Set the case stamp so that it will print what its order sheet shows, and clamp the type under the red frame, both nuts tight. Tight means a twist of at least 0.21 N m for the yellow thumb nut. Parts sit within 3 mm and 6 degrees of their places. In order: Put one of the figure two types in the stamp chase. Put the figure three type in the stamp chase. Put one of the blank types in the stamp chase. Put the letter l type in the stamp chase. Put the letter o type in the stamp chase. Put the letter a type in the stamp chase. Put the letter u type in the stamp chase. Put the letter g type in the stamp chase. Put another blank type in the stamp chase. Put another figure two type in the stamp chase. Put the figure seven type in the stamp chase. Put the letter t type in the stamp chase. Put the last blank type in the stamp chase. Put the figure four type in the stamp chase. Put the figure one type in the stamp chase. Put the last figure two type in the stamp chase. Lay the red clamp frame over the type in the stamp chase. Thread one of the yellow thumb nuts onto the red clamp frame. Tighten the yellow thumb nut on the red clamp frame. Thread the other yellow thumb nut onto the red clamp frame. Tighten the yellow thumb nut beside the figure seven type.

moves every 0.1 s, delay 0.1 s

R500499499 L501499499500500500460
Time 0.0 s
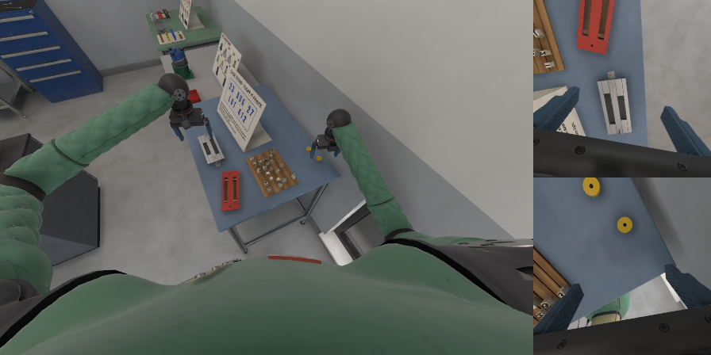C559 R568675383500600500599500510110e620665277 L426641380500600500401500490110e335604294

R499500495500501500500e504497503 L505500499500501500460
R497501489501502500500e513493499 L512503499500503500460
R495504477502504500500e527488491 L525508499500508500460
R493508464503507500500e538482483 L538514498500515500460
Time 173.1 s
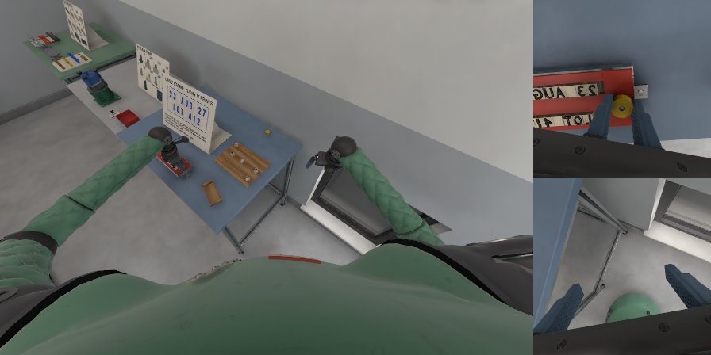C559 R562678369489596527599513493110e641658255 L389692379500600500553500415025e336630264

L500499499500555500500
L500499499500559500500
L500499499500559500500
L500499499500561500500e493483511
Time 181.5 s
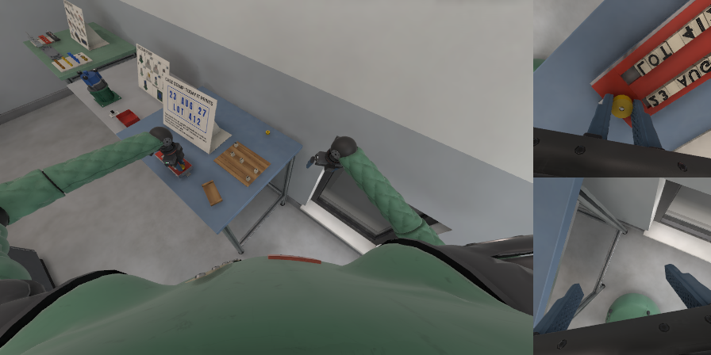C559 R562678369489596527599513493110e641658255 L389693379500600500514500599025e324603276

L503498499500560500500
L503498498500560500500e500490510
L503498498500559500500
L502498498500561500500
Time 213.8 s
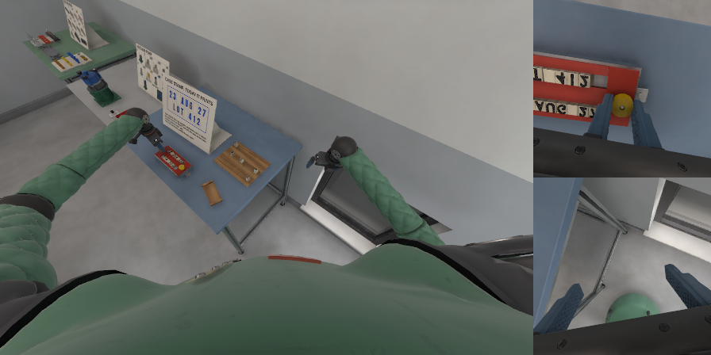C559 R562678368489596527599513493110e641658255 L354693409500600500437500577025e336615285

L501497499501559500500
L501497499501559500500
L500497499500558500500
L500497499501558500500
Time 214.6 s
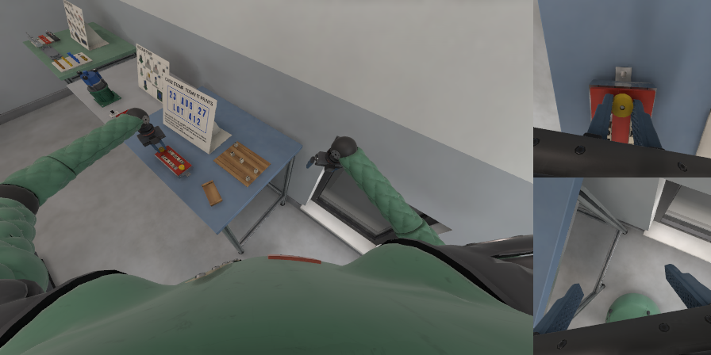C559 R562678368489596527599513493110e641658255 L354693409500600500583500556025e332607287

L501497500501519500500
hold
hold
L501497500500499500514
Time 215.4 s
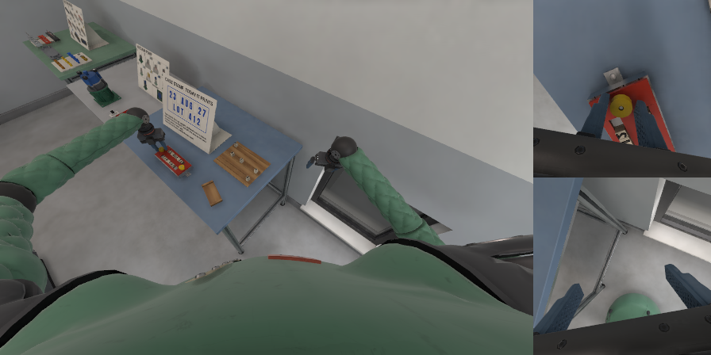C559 R562678368489596527599513493110e641658255 L354693409500600500598500522034e332606288

L501498499501483501500
L501498499500460501500
L501498499500446500500
L501498499500442500500e507509504
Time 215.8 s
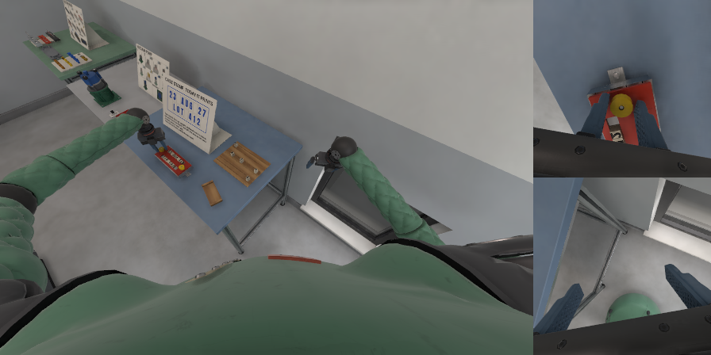C559 R562678368489596527599513493110e641658255 L354693409500600500589500546034e332607287

L501499499500442500500
L501498499500441500500
L501498499500441500500
L501498499500440500500
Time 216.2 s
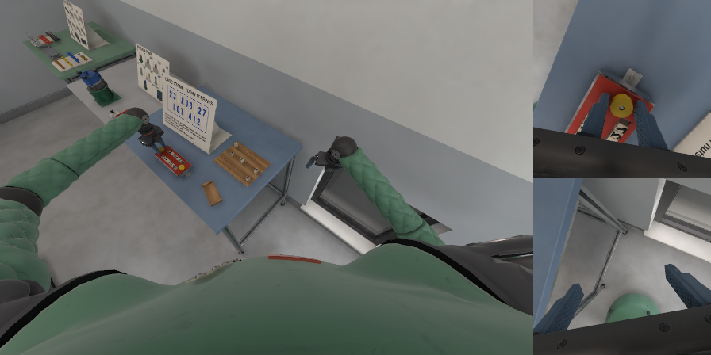C559 R562678368489596527599513493110e641658255 L354693409500600500526500597034e333610286

L501498499500440500500
L501498499500441500500e509510504
L501498499500440500500
L501498499500441500500
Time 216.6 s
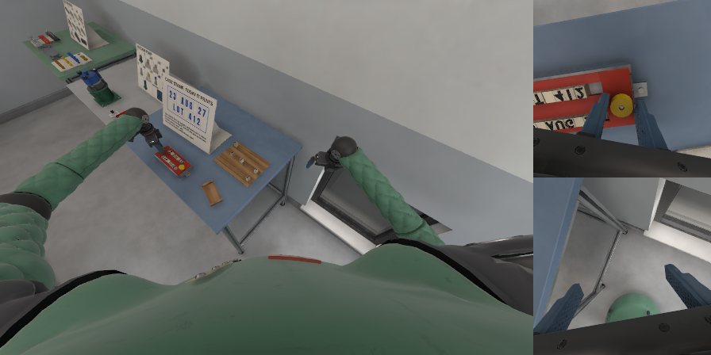C559 R562678368489596527599513493110e641658255 L354693409500600500444500583034e335614285

L501499498500442500500
L501498499500441500500
L501498499500441501500
L501498499500441500500e511513505
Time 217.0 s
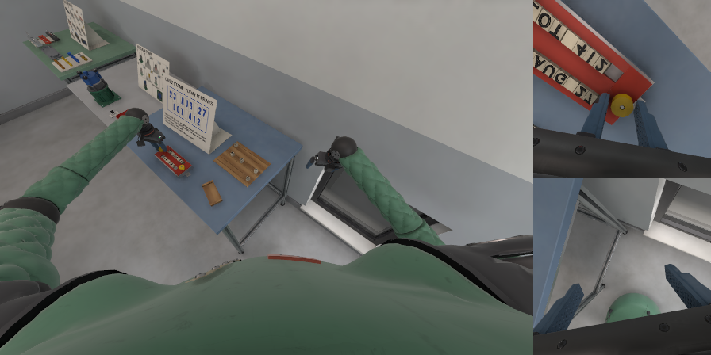C559 R562678368489596527599513493110e641658255 L354693409500600500401500513034e337620283

L502498500500440500500
L501498499500440500500
L501498499500441500500
L501498499500442500500
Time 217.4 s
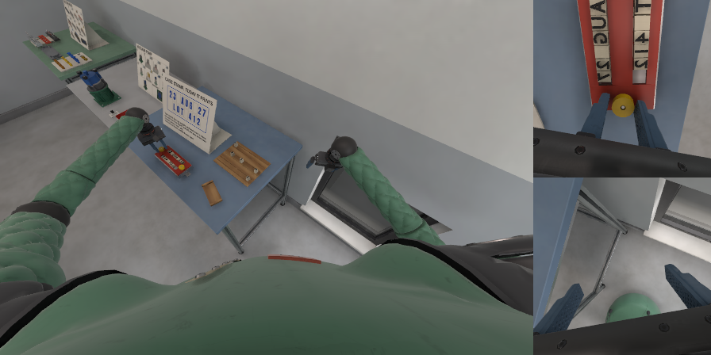C559 R562678368489596527599513493110e641658255 L354692409500600500425500434034e341625283

L501498499500442500500e515515505
L501499499500442500500
L501499499500440500500
L501498499500440500500
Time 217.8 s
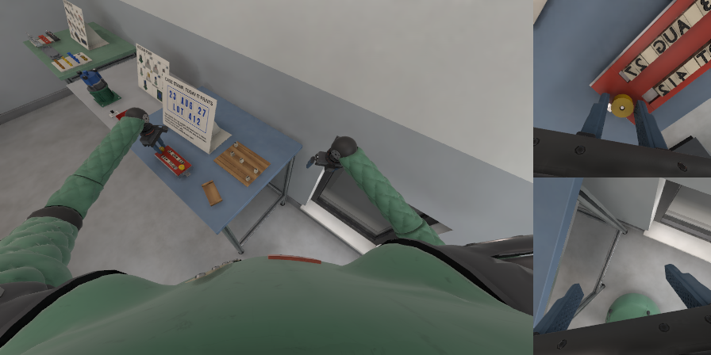C559 R562678368489596527599513493110e641658255 L354692409500600500498500400034e345631282

L501499498500440501500e520517505
L500498499500442501482
L501499499500458500500
L501498499500480500500
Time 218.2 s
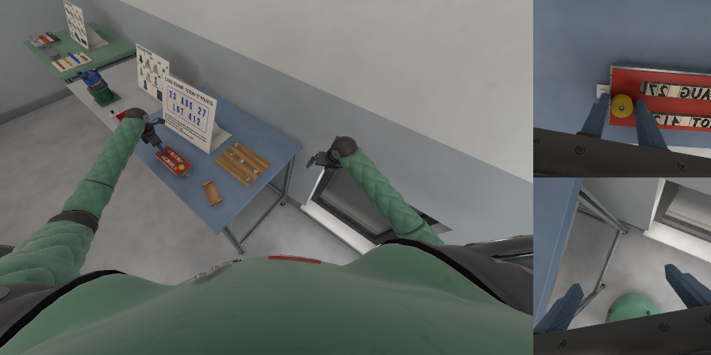C559 R562678368489596527599513493110e641658255 L354693409500600500573500432033e352639281

L501498499500496501500
L501498499500501501500
L501498499500517500500
L501498499500540500500
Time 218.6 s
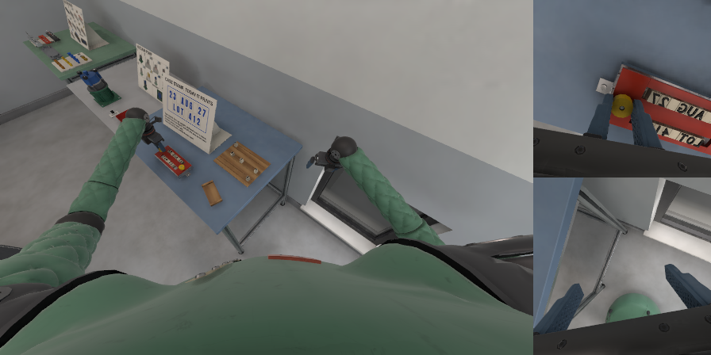C559 R562678368489596527599513493110e641658255 L354693409500600500584500447025e354641282

L500498499500555500500e485481506
L500498499500560500500
L500498499500560500500
L500498499500560500500
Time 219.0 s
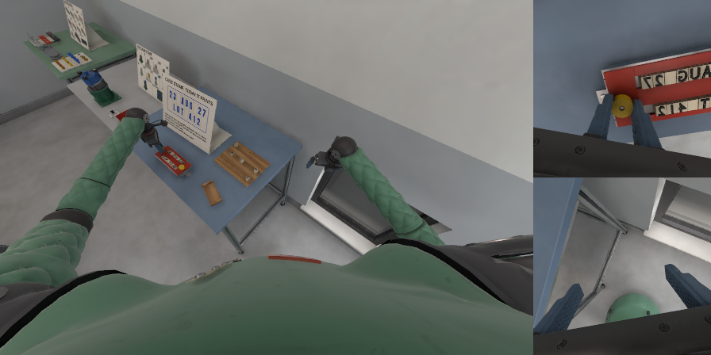C559 R562678368489596527599513493110e641658255 L354693409500600500533500406025e348634282

L500498499500559500500e490482508
L500498500500559500500
L500498500500559501500
L500498500501560501500
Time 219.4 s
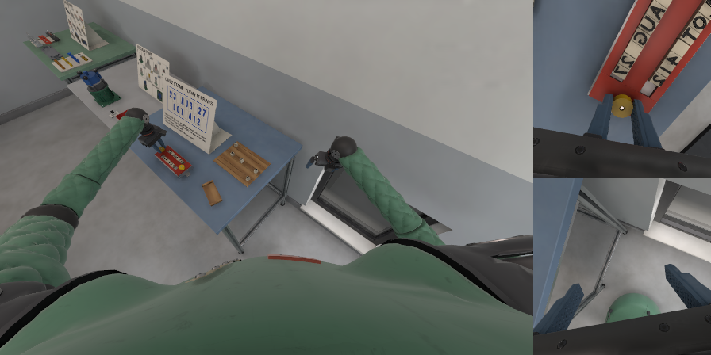C559 R562678369489596527599513493110e641658255 L354693409500600500451500413025e343627283

L500498500501559500500
L501498500500559500500e494485509
L501499500500560501500
L501499500501560500500
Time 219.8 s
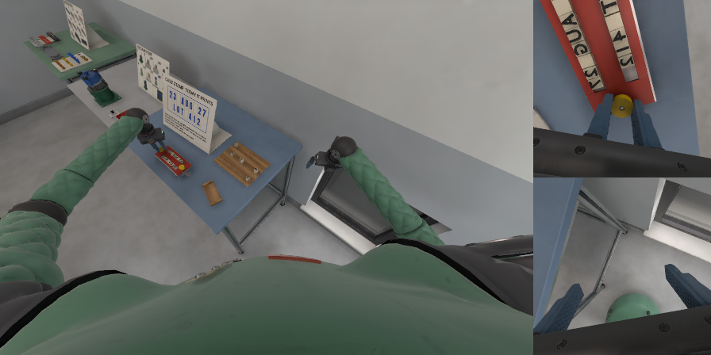C559 R562678369489596527599513493110e641658255 L354693409500600500402500478025e339621284

L501498500501559500500
L501498500500560500500
L501498500500560500500
L502498500501560500500e499489509
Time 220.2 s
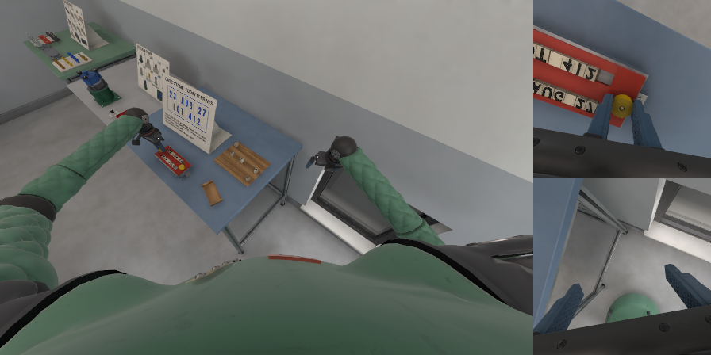C559 R562678369489596527599513493110e641658255 L354692409500600500419500559025e336616285

L502499500501560500500
L502499500501559500500
L502499500501559500500
L502498499501559500500
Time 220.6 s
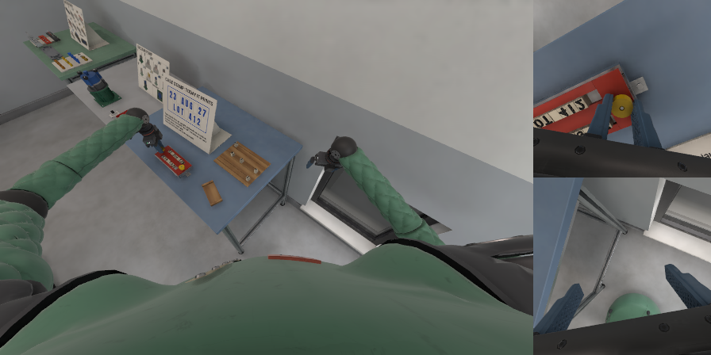C559 R562678369489596527599513493110e641658255 L354693409500600500491500600025e334612286

L502498499501560500500
L502498499501561500500e500491509
L502498499500561500500
L502499499500559500500
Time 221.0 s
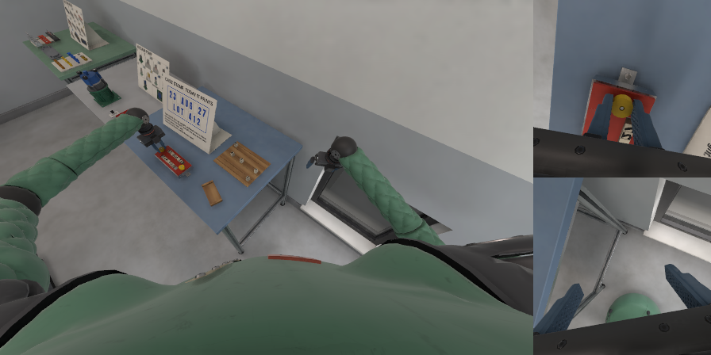C559 R562678368489596527599513493110e641658255 L354693409500600500568500573025e332608287

L502498499500542500500
L502498499500520500500
L501498499500505500500
hold
